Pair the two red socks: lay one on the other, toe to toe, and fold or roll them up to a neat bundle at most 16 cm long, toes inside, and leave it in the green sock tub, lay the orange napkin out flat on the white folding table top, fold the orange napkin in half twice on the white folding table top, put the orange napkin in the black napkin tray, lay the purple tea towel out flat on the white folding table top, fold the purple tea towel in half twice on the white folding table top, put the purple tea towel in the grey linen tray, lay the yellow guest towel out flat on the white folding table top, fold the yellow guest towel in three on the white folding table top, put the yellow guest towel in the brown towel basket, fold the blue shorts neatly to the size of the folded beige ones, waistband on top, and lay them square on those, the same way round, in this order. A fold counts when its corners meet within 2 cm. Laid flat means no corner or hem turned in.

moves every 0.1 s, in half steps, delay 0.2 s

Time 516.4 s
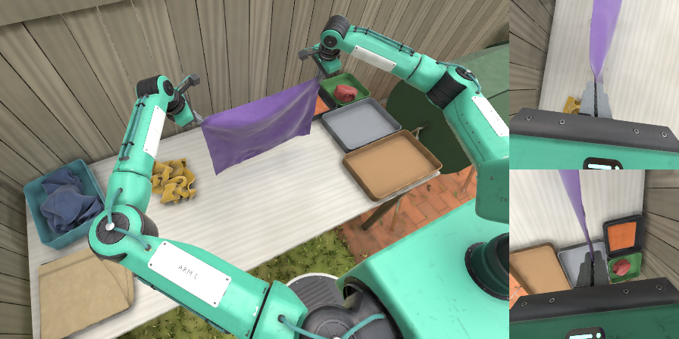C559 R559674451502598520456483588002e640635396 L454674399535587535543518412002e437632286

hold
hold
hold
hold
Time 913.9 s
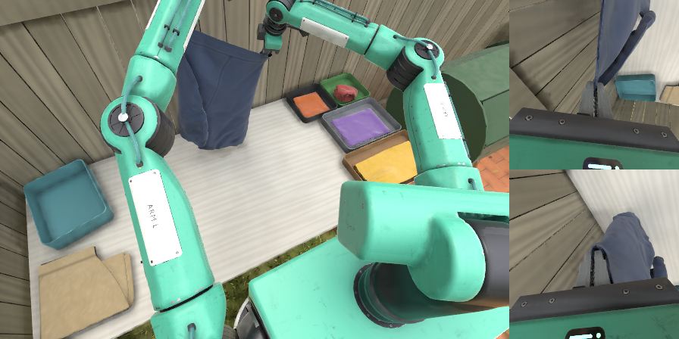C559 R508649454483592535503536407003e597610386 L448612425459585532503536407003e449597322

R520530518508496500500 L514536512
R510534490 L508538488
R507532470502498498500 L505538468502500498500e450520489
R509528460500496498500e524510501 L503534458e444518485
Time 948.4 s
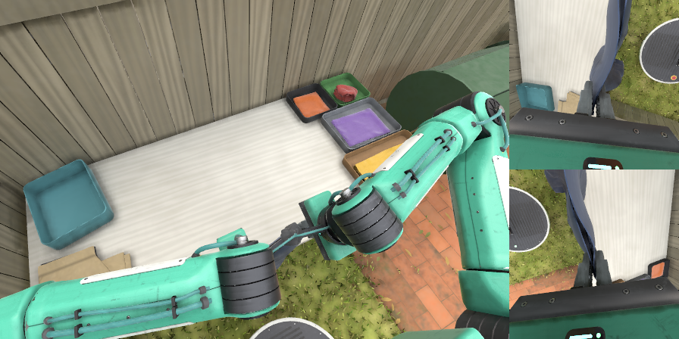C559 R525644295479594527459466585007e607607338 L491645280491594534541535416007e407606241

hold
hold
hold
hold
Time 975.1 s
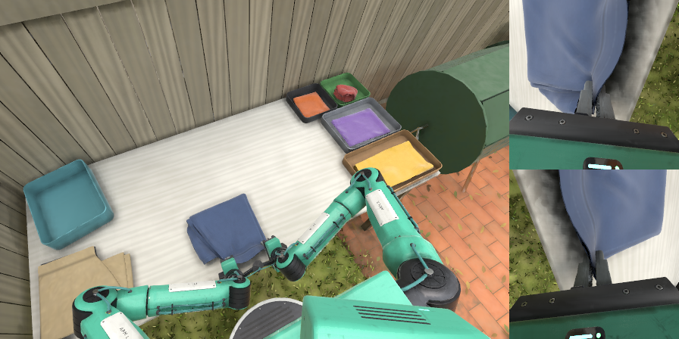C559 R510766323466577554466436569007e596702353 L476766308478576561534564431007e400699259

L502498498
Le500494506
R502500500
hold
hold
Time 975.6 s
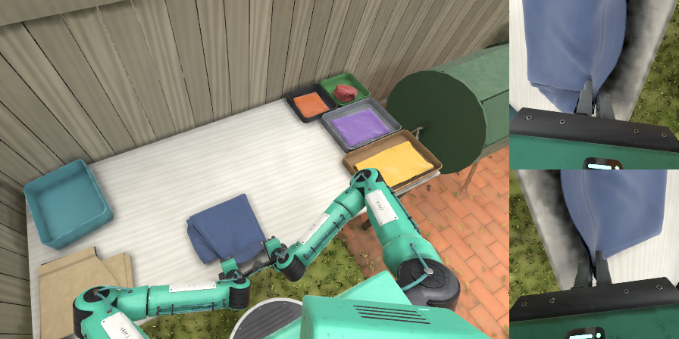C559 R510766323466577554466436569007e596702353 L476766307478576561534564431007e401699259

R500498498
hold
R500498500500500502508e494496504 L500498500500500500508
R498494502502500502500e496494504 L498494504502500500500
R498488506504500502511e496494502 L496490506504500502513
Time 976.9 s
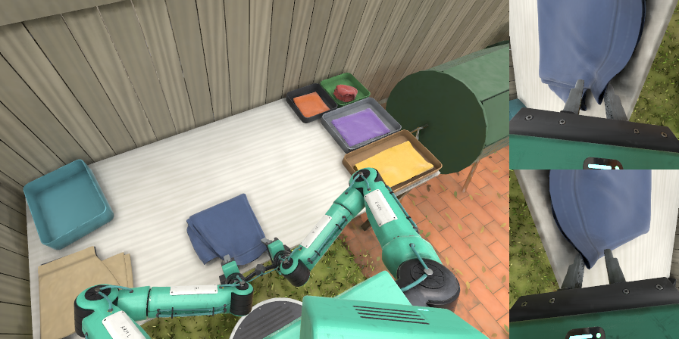C559 R511761321463572558468431565038e595702353 L477760305476572565532569435038e401699260

R506466486488500494500 L506466488488500494500
R502488494 L502488494
hold
hold
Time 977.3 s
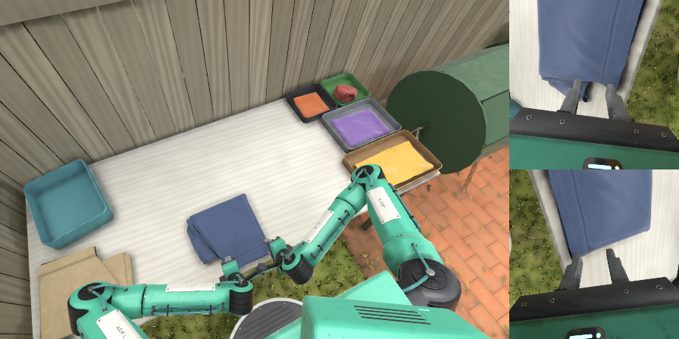C559 R513753318467579552465439571038e596699355 L479753302479578558535562429038e399695261

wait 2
L500500500
hold
L500500500
hold
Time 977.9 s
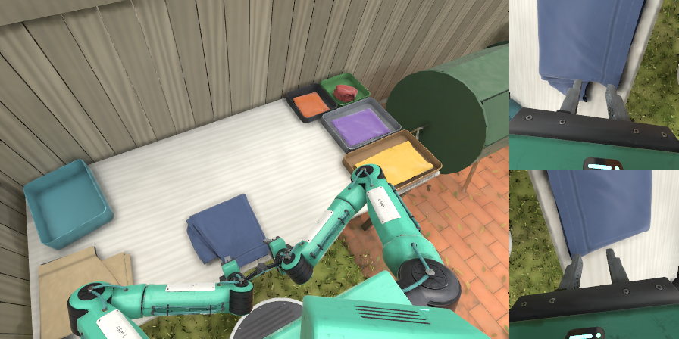C559 R513753318467579552465439571038e595699355 L479753302479578558535562429038e399695261

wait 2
R502494498 L502496498
R502484498e498482502 L502484498e500484502
R500468498e496466502 L502468498e498466500
R500454498e498454502 L500454498e498454500
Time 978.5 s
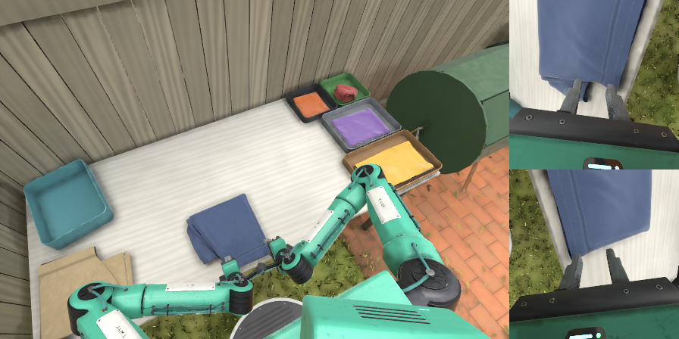C559 R513753318467579552465439571038e596698355 L479753302479578558535562429038e399695261

R502446496e500454502 L500446498e498452500
R502450498e500454502 L502448498e498454500
R500456498e500458500 L502454498e498456500
R500458498e500458500 L500458500e498458498
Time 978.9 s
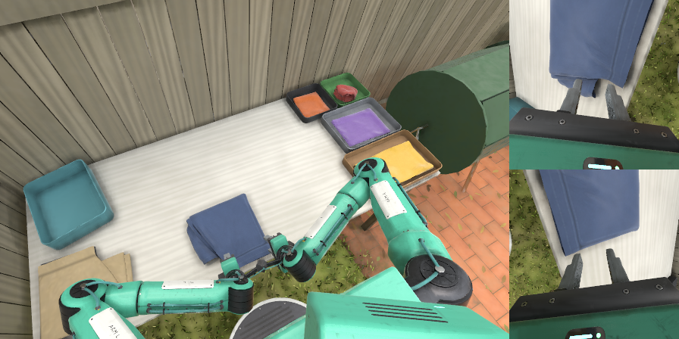C559 R513742318466579552465439571038e595690355 L479742302479578558535562429038e399687261

R502458498e500458500 L500458500e498456498
R502460498e502458500 L500460498e498458500
R500462498e502460500 L502462498e500460500
R500462498e500460500 L502462498e500460498
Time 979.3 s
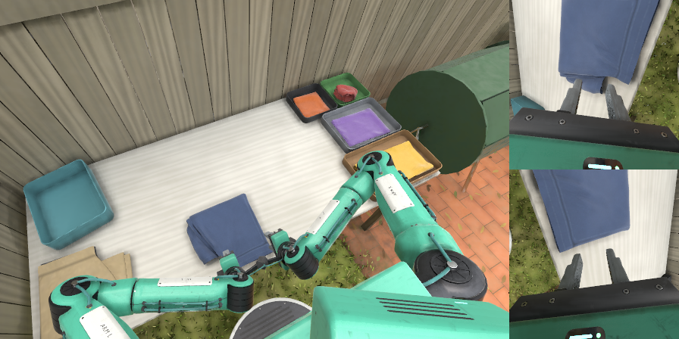C559 R513734318467579552465439571038e595681355 L479734302479578558535562429038e399678261

R500470498e502462498 L502470498e500462498
R502486498e502480498 L500486498
Re502494500
hold
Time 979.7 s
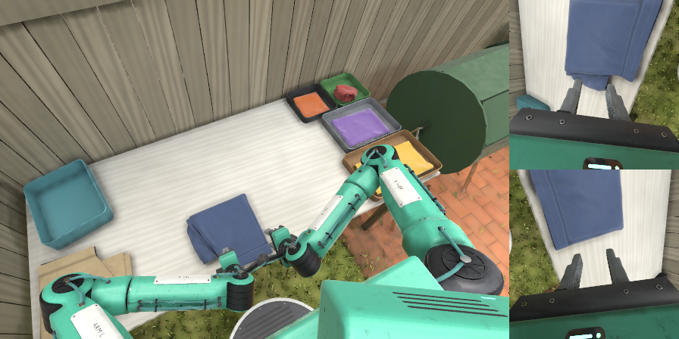C559 R513727318467579552465439571038e595673355 L479727302479578559535562430038e399670261

hold
hold
R496498510490504500506 L494498514490506498506
R489498524480508498511 L487500534480510494512
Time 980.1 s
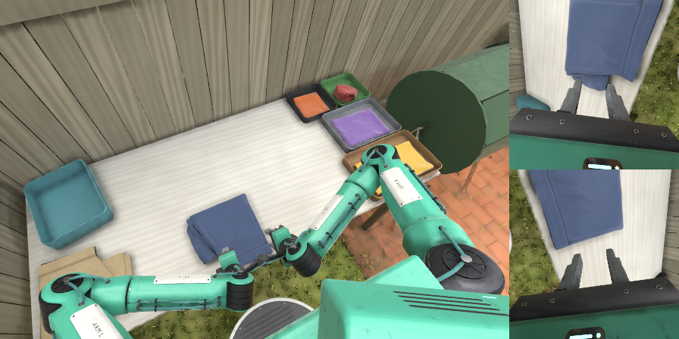C559 R513727318467579552465439571038e595672355 L479727302479578558535562429038e399669261

R489498532474510497500 L485498544476512491500
R489500530474510497506 L487498542474512491505
R489498530474510497500 L485498542474514491500
R489498526474510497505 L485498542476514491505
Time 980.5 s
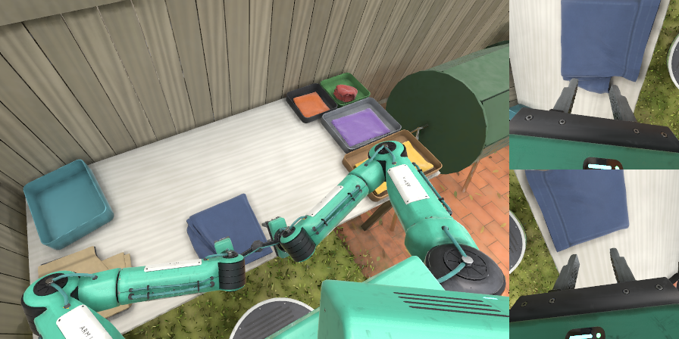C559 R511727323471586541468450581055e599669356 L476727309486587548532550419055e396663261

R492502520478516500500 L487502542480518494500e496460512
R494508516480522502505 L491508542482522496505
R494510510482524502500e502502498 L493510542482524496500
R492510510482524502505 L493508544482526496505
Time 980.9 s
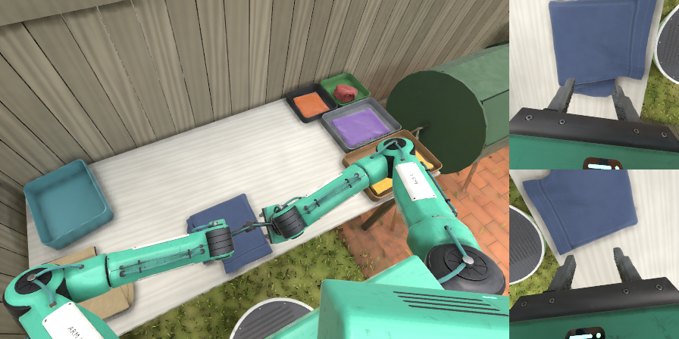C559 R508728328475593528477466591065e603666357 L473728318496594534523534409065e394654262

R490510510482524502500 L491508544484526498500
R490510510482524500505 L491510544484526498505
R492508510484524502500 L493510542484526496500
R492510510484524502504 L493510542484526496505
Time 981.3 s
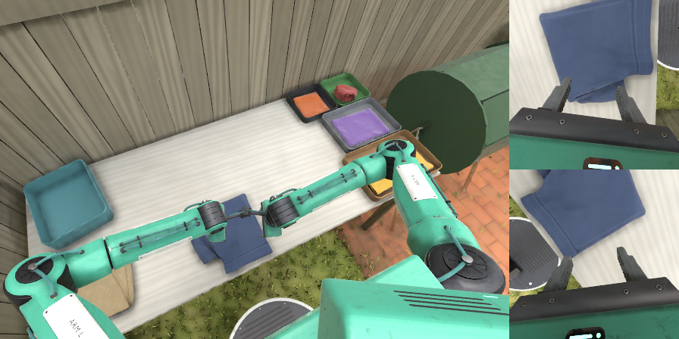C559 R507730331479596520494479598075e603667356 L471731328503598521506521402075e396649266

R490516506486528502500 L499514540486530496500
R488518502490532500505 L505518538490532496504
R488522500492534500500 L505522534490534496500
R486522500492536500504 L505522534490536496504
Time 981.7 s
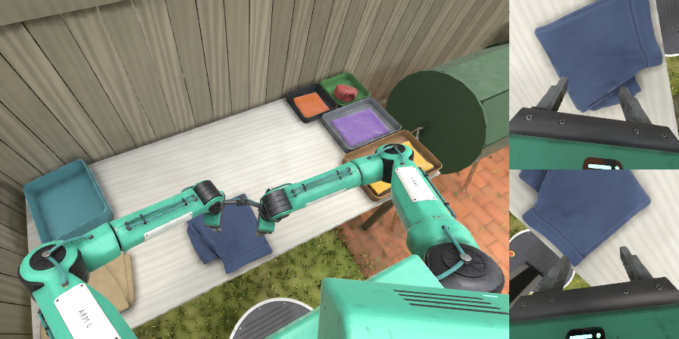C559 R504734333481597513514490598084e603670355 L470734338510599508485510402084e400648272

R486522500492534502500 L505520534492534496500
R486520500494534502504 L505520536492534496504
R486520500494534500500e482520492 L505520534490536498500e545514537
R486522500492536500500e480520492 L507520534492536498500e549514539
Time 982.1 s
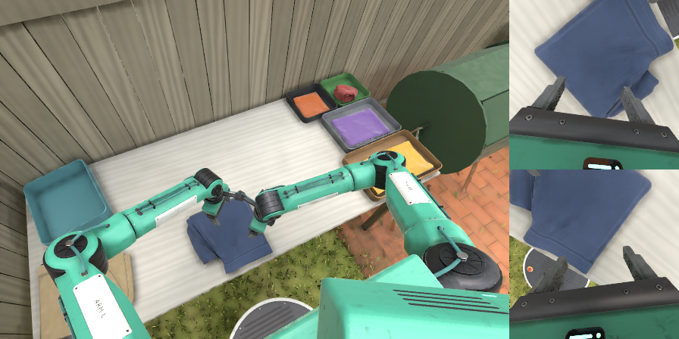C559 R501739334484598511539496592092e599676352 L472739346514599498461504408092e407652279

R486524498494536500500 L509522526496534498500
R484526494498534500500 L514526516498534500500
R482526492502534500500 L514526510500536500500
R482526492502534500503 L514526510502534500503
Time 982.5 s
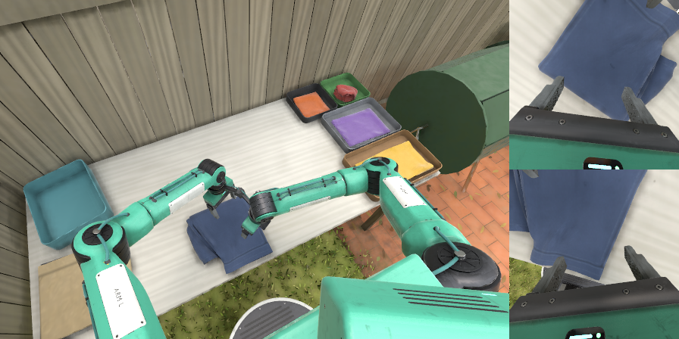C559 R498744334487599510562500578092e595681350 L473744352514598489438500421092e416655286

R484528492500534502500 L514526512502534500500
R484528492500534502500 L516526512502534500500
R486528492502536500500 L516526514500536500500
R486526492500532500500 L514524512500532502500e546512521
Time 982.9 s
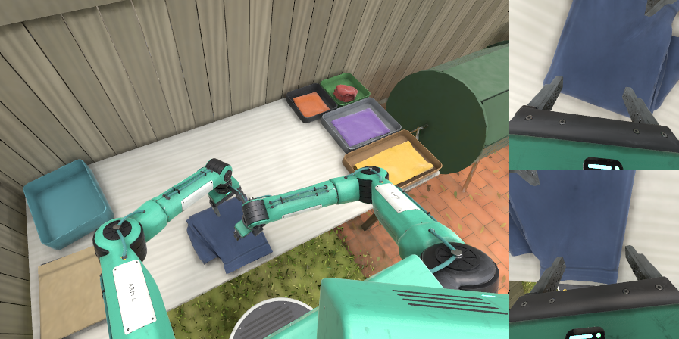C559 R494750332490599513580500560095e591688346 L476750355511598486420500440095e424659289

R490514494500520500500 L510516506502520500500
R496504496500508500504 L504504502502508500504
hold
R500498498502500500497
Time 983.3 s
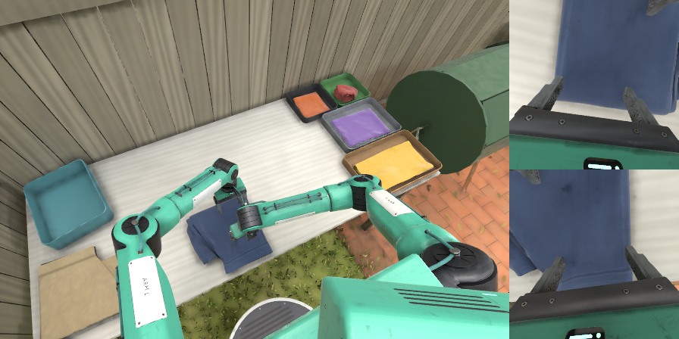C559 R492755331493599515590500544096e586693342 L479755358508598484410500456095e431662293

L500498498500498500497
R500498498500498500500
L500498498500500500500
hold
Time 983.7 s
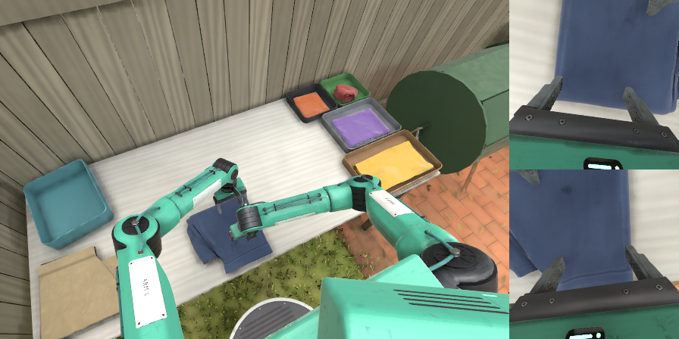C559 R492755331493598516590499544096e586693342 L479755358508598484410500456096e431662293

hold
hold
hold
L500496496
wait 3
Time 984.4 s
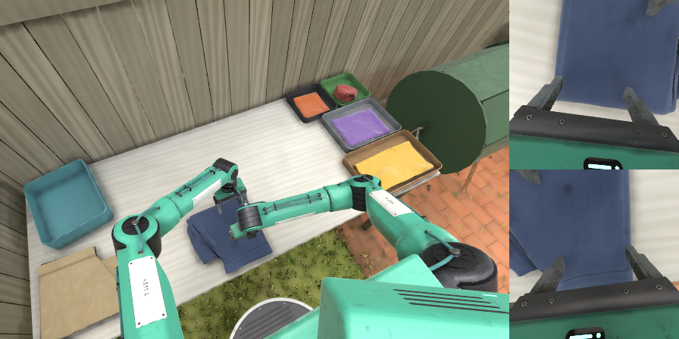C559 R492755331493599515590500544096e586693342 L479754358508598484410500456096e431662293

R500534498e496506494 L500534498
R500564496e494516486 L500566498
R500562496 L502564498
R500538498 L500538500
R502520498 L500520498
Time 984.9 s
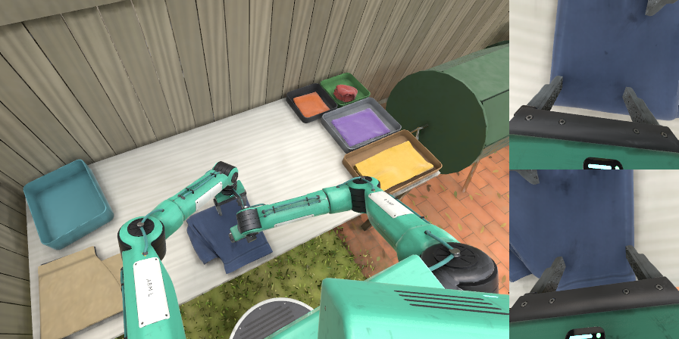C559 R492762331493599515590499544096e586695341 L479762358508598484410500456096e434666293

R500510496 L500510496
hold
hold
hold
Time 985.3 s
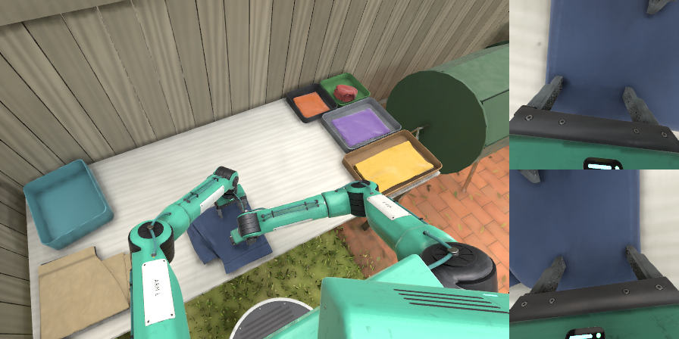C559 R492768331493599515590500544096e586697339 L479768358508598484410500456096e437670292

R504500504500488500500 L490498498500486500500
R506500510500474500500 L480498496500474500500
R506498514500468500500 L474500493500468500500
R504498516500468500500 L476500493500468500500
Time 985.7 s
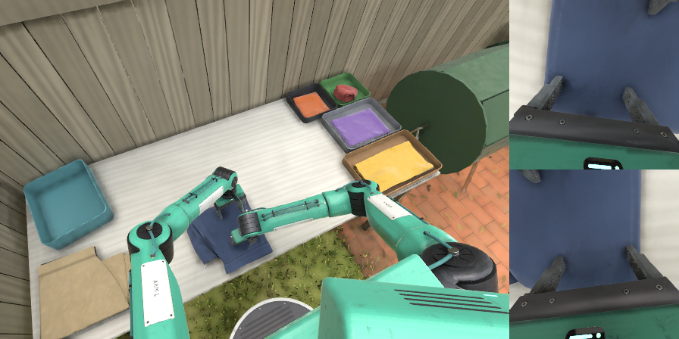C559 R492768332492599515587500550096e586697339 L477768358509598485413500450096e437670292

R504500518500468500500 L476500493500468500500e478498490
R504500516500468500500e504476518 L480498492500468500500e478496490
R502498518502466500500 L480498492500466500500e480498488
R502496518500468500500 L480498492500466500500
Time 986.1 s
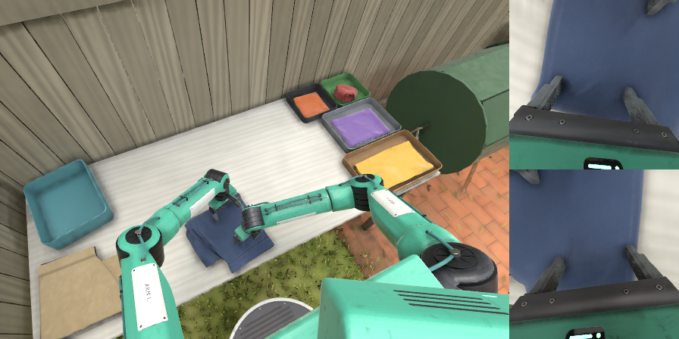C559 R493768336488599512572500569096e589693342 L472768357512598487427500431096e431670289

R502498518500468500500 L480500490500468500500
R502498520500468500500 L480500490500468500500
R500498520500468500500 L482500490500468500500
R498498520500468500500 L482500490500468500500
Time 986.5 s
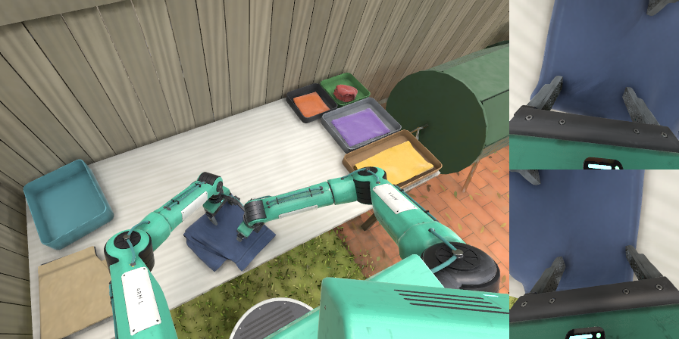C559 R493768340485598509553500585096e590688346 L468768355515598490446500416096e426670286

R498500518502468500500 L484500486500468500500
R498500518502468500500 L486500484500466500500
R498498514500468500500 L488498480500466500500e478494488
R500498512500468498500 L490498478500468500500
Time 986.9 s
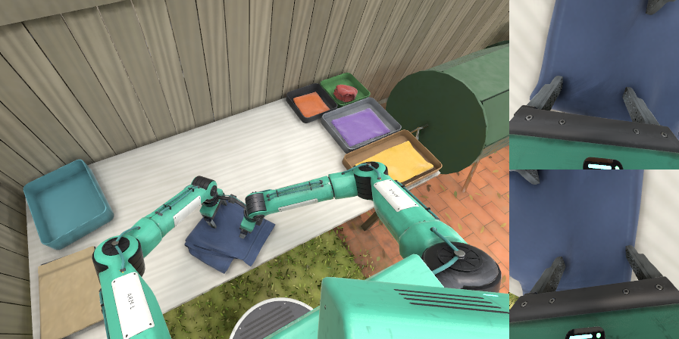C559 R493768344483598506532500595096e590685348 L465768353517598494468500405096e420670282

R500498512500468500500 L492498478500468500500
R498498512500468500500 L494500478500468500500
R498498508500468500500e488484510 L497498476500468500500
R498498504500468500500 L499498472500468500500
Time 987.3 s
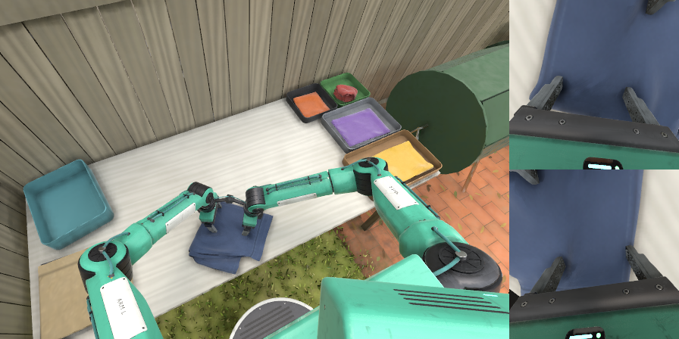C559 R492768347483599501508500600096e589682350 L463768349517598499492500400096e415668279

R498498504502468500500 L503498468500468500500
R498498502502468500500 L505500468500468500500
R496498500500468500500 L505500468498466500500
R496498500500468500500 L505500468498466500500e484498486
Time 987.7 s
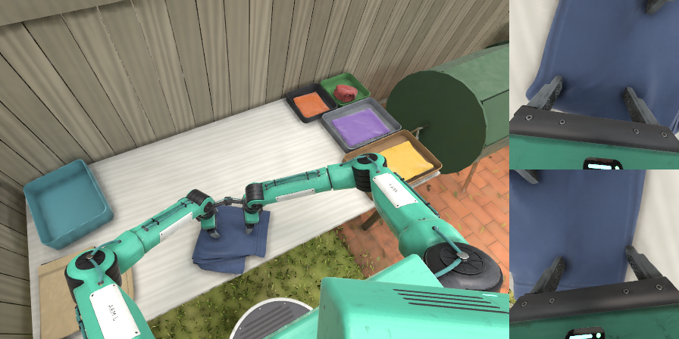C559 R492768349483599498484499599096e588679352 L462768344517598503515500401096e409668274

R496498502500468500500 L507498468500468500500e484496486
R496500502500470500500 L505498472500470500500
R496498500500480500500 L504498482500482500500
hold
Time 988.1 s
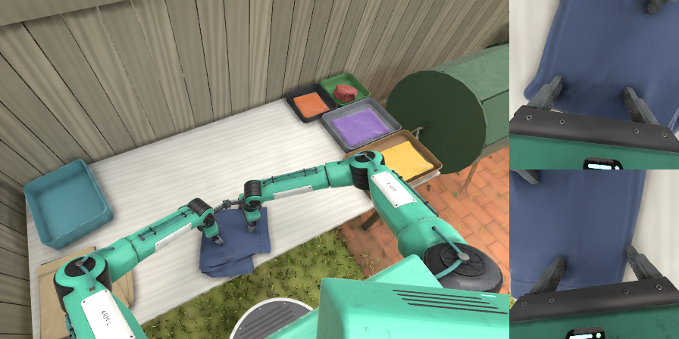C559 R491768349484599494461500592096e586677353 L463768337516598507539500408096e405667270

hold
hold
hold
hold
R502502498 L500502496
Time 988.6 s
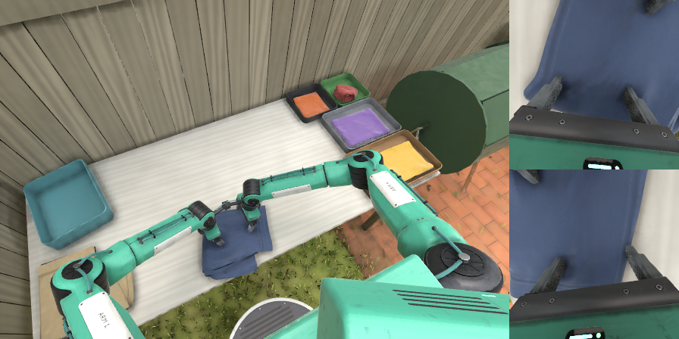C559 R490768349485599492456500590096e584677353 L464768336516598508543500410096e404667269

R502504498 L502504494500498500500
R502504496500490500500 L506504484500488500500
R504500494500480500500 L513502474500480500500
R506498488502476500500 L519502462500476500500
R508498482502474500500 L523500456500474500500
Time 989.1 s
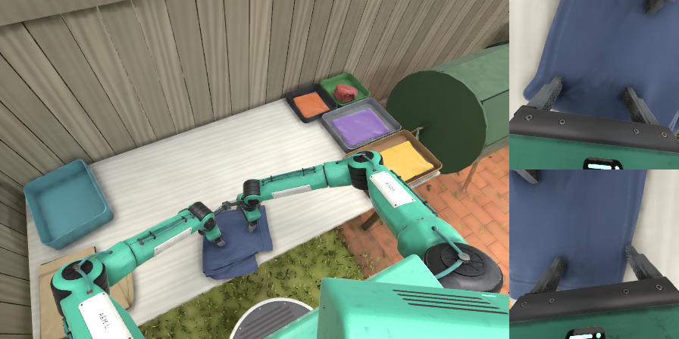C559 R490769349485598492454500589096e584677353 L464768335515598508546500411096e404668268

R509500474500474500500e494492504 L525500453500472500500
R511500470500476500500 L527502453500476500500
R515498466500486500500 L525504455498486500500e498508490
R519500462 L521504458
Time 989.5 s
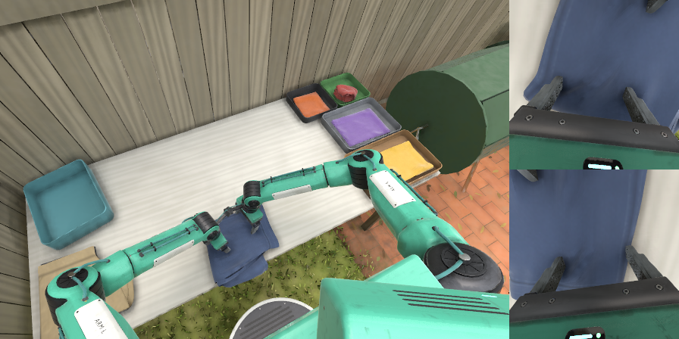C559 R492769346486599490438500578096e584676353 L468768327513598511562501422096e402670264

R521500462 L521502460
R521498462500500500500 L521502458
R519498462 L519502458
R517500462 L519502462
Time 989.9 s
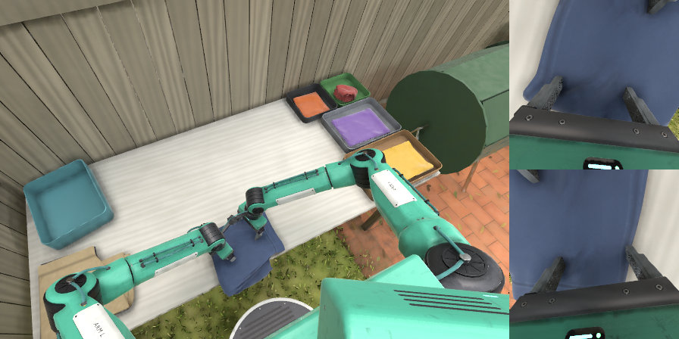C559 R495769339487599489433500574096e586676353 L473768319513598512567500426096e401671261

R511500476 L513502474
hold
hold
hold
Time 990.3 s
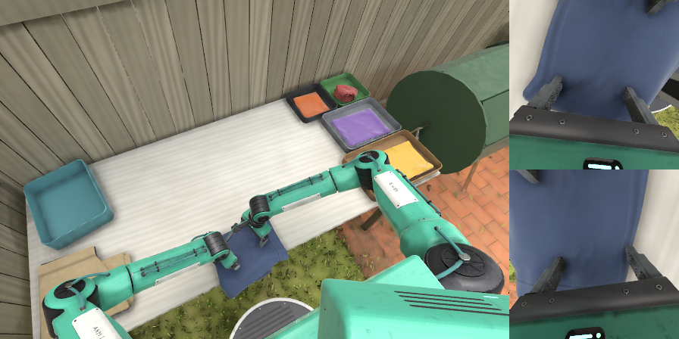C559 R498769332487599489433500574096e589677353 L476768312513599512567500426096e400673259

hold
hold
hold
hold
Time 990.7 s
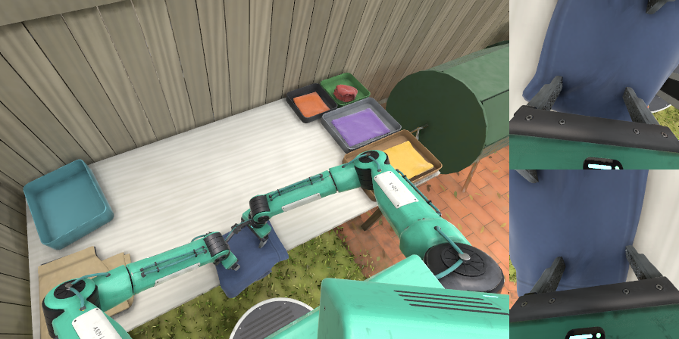C559 R498769332487599489433500574096e589677353 L476768312513599511567500426096e400673259

hold
hold
hold
hold
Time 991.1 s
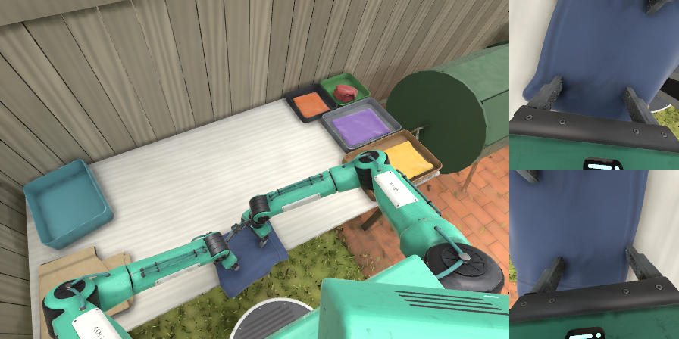C559 R498769332487599489433500574096e589677353 L476768312513599511567500426096e400673259

hold
R494498512 L494502512
R487498526 L487504524
R483498532 L483502532
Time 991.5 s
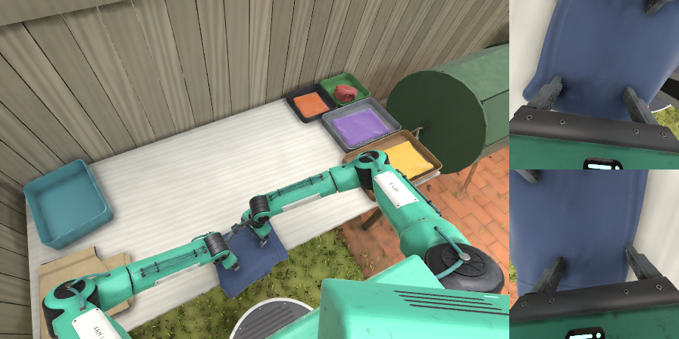C559 R498769332487599489433500574096e589677353 L476768312513599511567500426096e400673259

R483498534 L481502536e504490516
R485498534 L481502536e506490516
R485498532 L481502534e506494514
R485500532 L483502534
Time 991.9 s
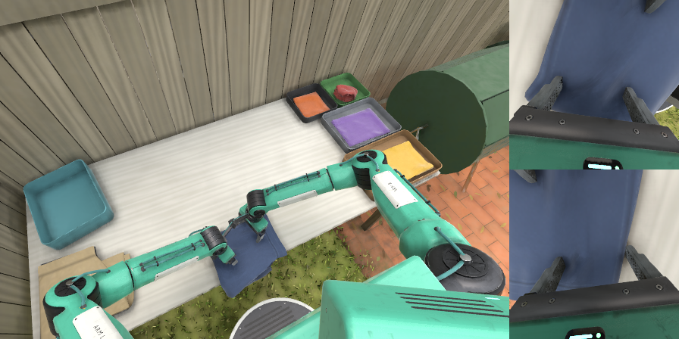C559 R495769338487599489433500574096e587676353 L474768317513599511567499425096e401672261

R485502532 L483500534
R485500532 L481500536
R485500530 L481500536
R483498530e478494502 L481500536
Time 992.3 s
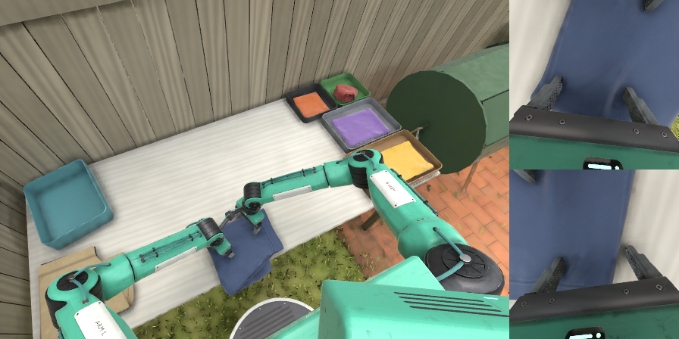C559 R492769345487599489433500574096e584676353 L470768324513599511567499425096e402670264

R483498532 L479502536502498500500
R479498540502498500500 L477502540
R475498543500496500500 L473500543502496500500
R473498545500496500500 L473500545500494502500
